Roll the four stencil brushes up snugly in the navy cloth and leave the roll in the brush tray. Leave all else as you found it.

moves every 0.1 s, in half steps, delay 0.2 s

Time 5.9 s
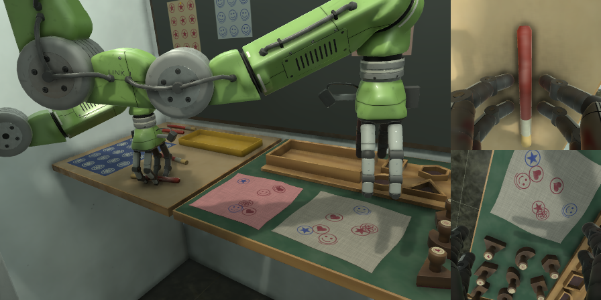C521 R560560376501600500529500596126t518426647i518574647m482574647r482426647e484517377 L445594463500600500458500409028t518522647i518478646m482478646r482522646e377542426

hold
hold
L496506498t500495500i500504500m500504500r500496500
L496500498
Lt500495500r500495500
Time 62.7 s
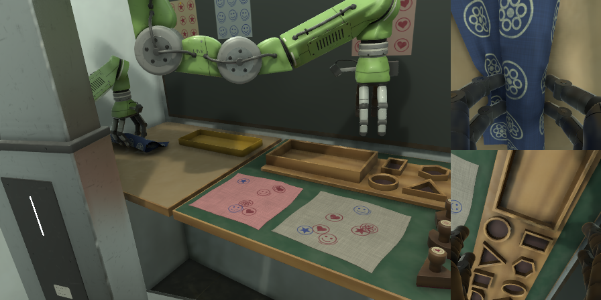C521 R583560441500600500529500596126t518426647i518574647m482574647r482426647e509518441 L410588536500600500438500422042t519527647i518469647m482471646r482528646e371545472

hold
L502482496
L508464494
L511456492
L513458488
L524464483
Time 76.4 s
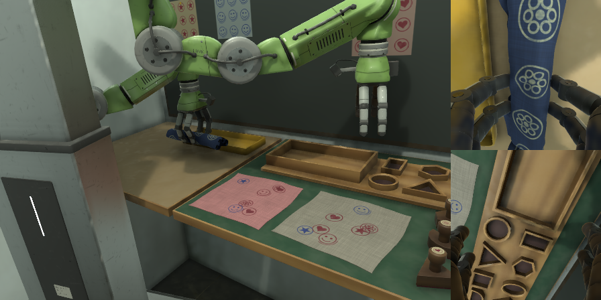C521 R583560441500600500529500596126t518426647i518574647m482574647r482426647e509518441 L472581506500600500438500422040t519533647i518477647m482476647r482533646e402542484

L530514535500502500500
L531514537
L531512537
L531508537
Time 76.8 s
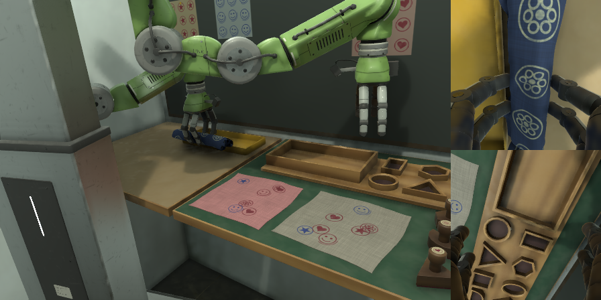C521 R583560441500600500529500596126t518426647i518574647m482574647r482426647e508518441 L478584512499600500436499423040t519533647i518477647m482476647r482533646e408540487

L530504535
L528502536
L528500536
L527500535
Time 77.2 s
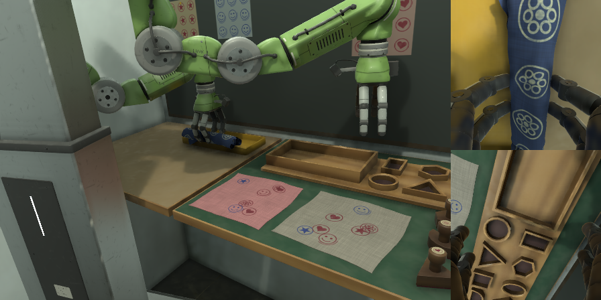C521 R583560441500600500529500596126t518426647i518574647m482574647r482426647e508518441 L485586520499600500437499423040t519533647i518477647m482476647r482533646e414537492

L521504527
L514510520
L510516515
L508518511
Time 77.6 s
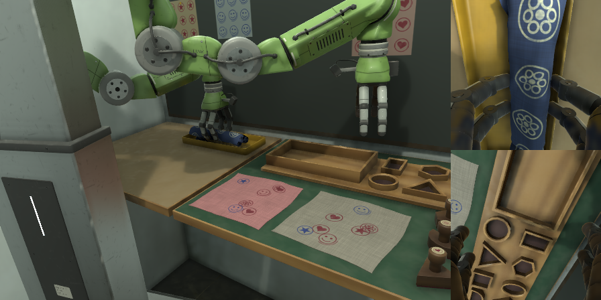C521 R583560441500600500529500596126t518426647i518574647m482574647r482426647e508518441 L490588526499600499437499423040t519533647i518477647m482476647r482533646e419533495

L507518510
L507516510
L503510508
hold
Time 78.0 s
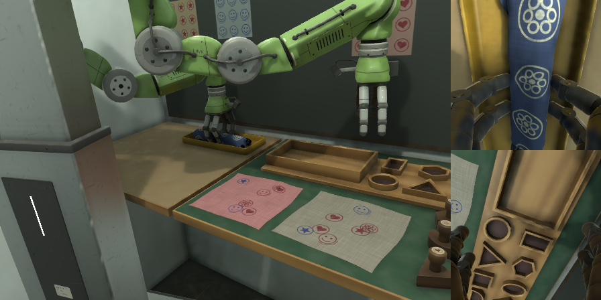C521 R583560441500600500529500596126t518426647i518574647m482574647r482426647e508518441 L492592528499600500437499423040t519533647i518477647m482476647r482533646e421532497

hold
hold
hold
hold
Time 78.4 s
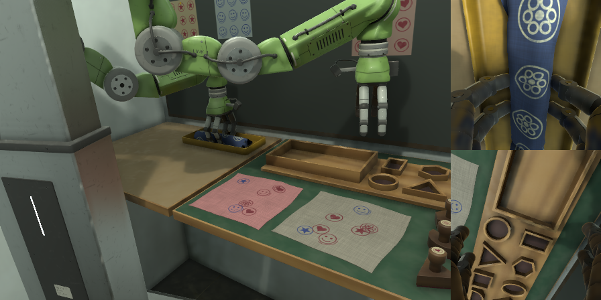C521 R583560441500600500529500596126t518426647i518574647m482574647r482426647e508518441 L492592529500600500437500423040t519533647i518477647m482476647r482533646e421532497

L496500498i500519494
L495500496t500491498i500509496m500510496r500487497
L494498495t500499499i500495499m500495499r500497499
L494496495t500504500i500487500m500487500r500503500
L495494496i500487500m500487500r500505500
L498490497t500505501i500489501m500489500r500505501
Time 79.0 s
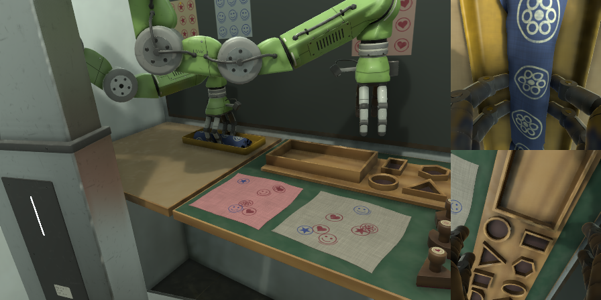C521 R583560441500600500529500596126t518426647i518574647m482574647r482426647e508518441 L491592528500600500437500423043t519533646i518473646m482473646r482533646e421532497

L498474497t500502500i500496500m500496500
L498454497500502500500r500501500
L496442498500506500500t500499500i500501500m500501500r500499500
L496440498500514500500r500499500
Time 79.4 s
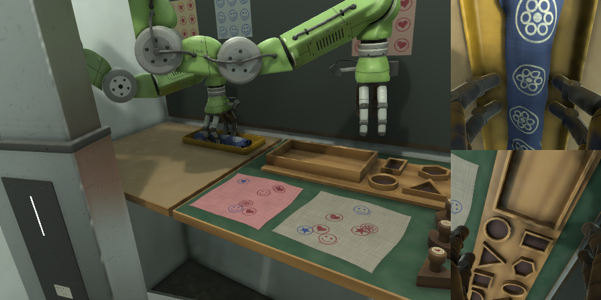C521 R583560441500600500529500596126t518426647i518574647m482574647r482426647e508518441 L491589528500600500436500423059t519538647i518462647m482462647r482538647e421532496

L495448496500540500500
L493456493500568500500
L493458493501582502500
L491460491501582502500
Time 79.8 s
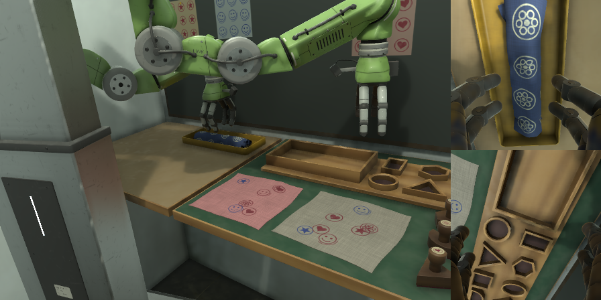C521 R583560441500600500529500596126t518426647i518574647m482574647r482426647e508518441 L491578527501600500422501437058t519537647i518463647m482463647r482537647e421531497

L493460490498582501500
L491460491498584501500
L493460493501584502500
L491460491501584502500
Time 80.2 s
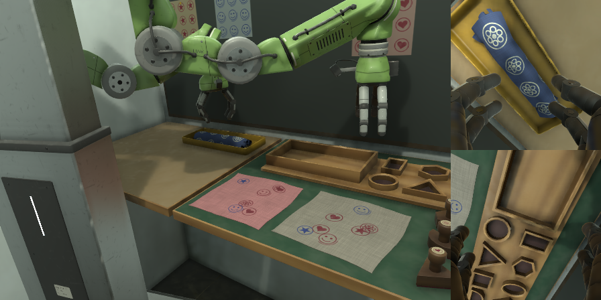C521 R583560441500600500529500596126t518426647i518574647m482574647r482426647e508517441 L490569526501600500400501491058t519537647i518463647m482463647r482537647e421528496

L491462491498582501500
L493464493498574501500
L494476495500546500500
L498490497500518500500
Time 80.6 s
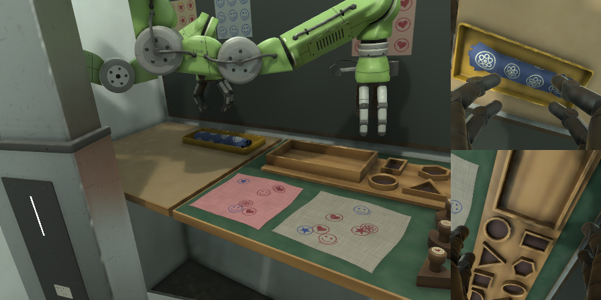C521 R583560441500600500529500596126t518426647i518574647m482574647r482426647e508517441 L488561524500600500412500548058t519537647i518463647m482463647r482537647e421523496

hold
hold
hold
hold
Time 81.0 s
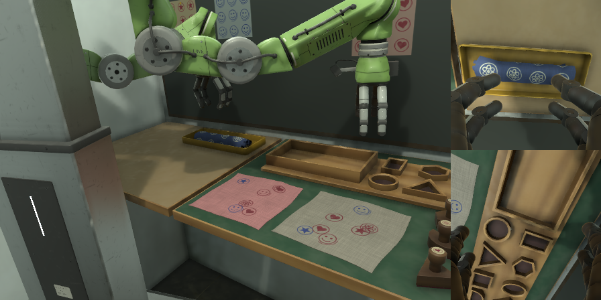C521 R583560441500600500529500596126t518426647i518574647m482574647r482426647e508518441 L488560524500600500420500560058t519537647i518463647m482463647r482537647e421522496

L496498498
hold
hold
hold
hold
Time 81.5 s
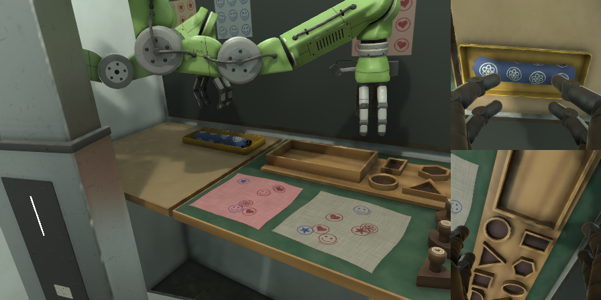C521 R583560441500600500529500596126t518426647i518574647m482574647r482426647e508518441 L488560524500600500420500560058t519537647i518463647m482463647r482537647e421522496

hold
hold
hold
hold
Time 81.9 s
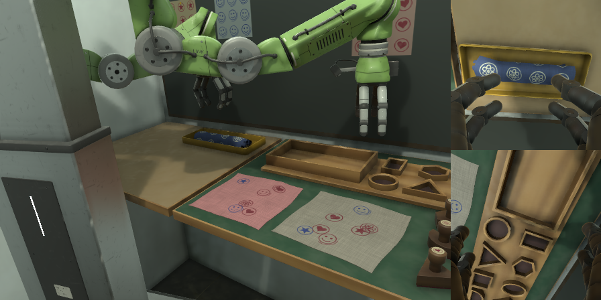C521 R583560441500600500529500596126t518426647i518574647m482574647r482426647e508518441 L488560524500600500420500560058t519537647i518463647m482463647r482537647e421522496

hold
hold
hold
hold
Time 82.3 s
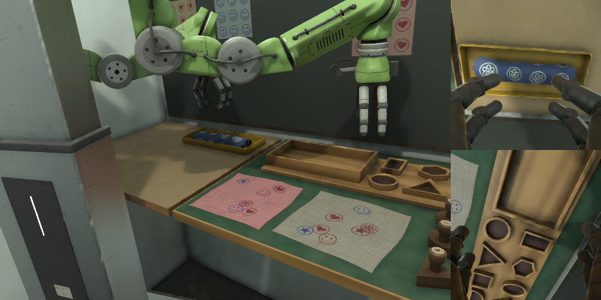C521 R583560441500600500529500596126t518426647i518574647m482574647r482426647e508518441 L488560524500600500420500560058t519537647i518463647m482463647r482537647e421522496

done
